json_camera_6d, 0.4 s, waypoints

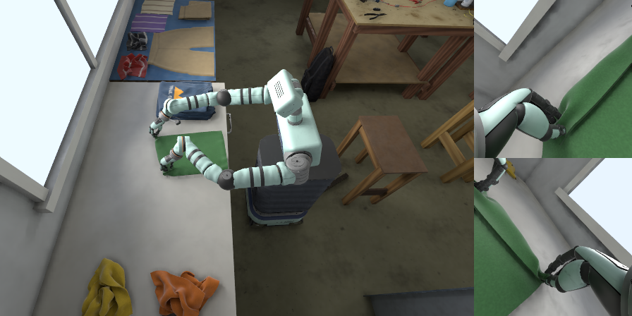R -463 -131 1360, -26 62 74, -79 31 -54, 0, tips 11 39 103, 19 48 104, 3 40 103. L -365 51 1258, -11 54 83, 89 -32 33, 10, tips 12 -25 105, 18 -46 106, 4 -49 105. Base. Camera 1932, 6 -53 -85
{"right": {"position": [-0.463, -0.131, 1.360], "rotation": [0.562, 0.719, -0.409, -0.786, 0.310, -0.535], "gripper": 0.000, "thumb": [0.011, 0.039, 0.103], "index": [0.019, 0.048, 0.104], "middle": [0.003, 0.040, 0.103]}, "left": {"position": [-0.365, 0.051, 1.258], "rotation": [-0.442, -0.778, 0.447, 0.890, -0.318, 0.327], "gripper": 0.010, "thumb": [0.012, -0.025, 0.105], "index": [0.018, -0.046, 0.106], "middle": [0.004, -0.049, 0.105]}, "base": [0.000, 0.000, 0.000]}

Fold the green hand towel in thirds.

{"right": {"position": [-0.464, -0.130, 1.361], "rotation": [0.562, 0.719, -0.409, -0.786, 0.311, -0.534], "gripper": 0.000, "thumb": [0.018, 0.068, 0.083], "index": [0.016, 0.028, 0.094], "middle": [0.004, 0.033, 0.099]}, "left": {"position": [-0.366, 0.053, 1.260], "rotation": [-0.442, -0.777, 0.448, 0.890, -0.317, 0.327], "gripper": 0.000, "thumb": [0.013, -0.028, 0.105], "index": [0.018, -0.041, 0.105], "middle": [0.004, -0.041, 0.105]}, "base": [0.000, 0.000, 0.000]}
